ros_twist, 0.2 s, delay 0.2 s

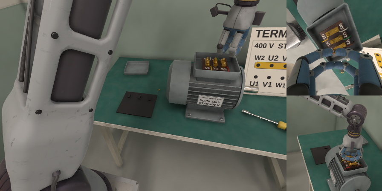R 797 -355 269, 0 0 -100, 89 -45 0, 4, tips 19 -10 130, 18 11 130, -18 6 129, -18 -6 129. Base. Camera 275 -215 535, 70 23 -68, 25 -96 -7

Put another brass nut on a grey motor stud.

twist: {linear: {x: 0.000, y: -0.023, z: -0.037}, angular: {x: 0.02, y: 0.01, z: -0.07}}
gripper: {position: 0.000}
thumb: {thumb_x: 0.000, thumb_y: 0.000, thumb_z: 0.000}
index: {index_x: 0.000, index_y: 0.000, index_z: 0.000}
middle: {middle_x: 0.000, middle_y: 0.000, middle_z: 0.000}
ring: {ring_x: 0.000, ring_y: 0.000, ring_z: 0.000}
cmd_vel: {linear: {x: 0.000, y: 0.000}, angular: {z: 0.00}}
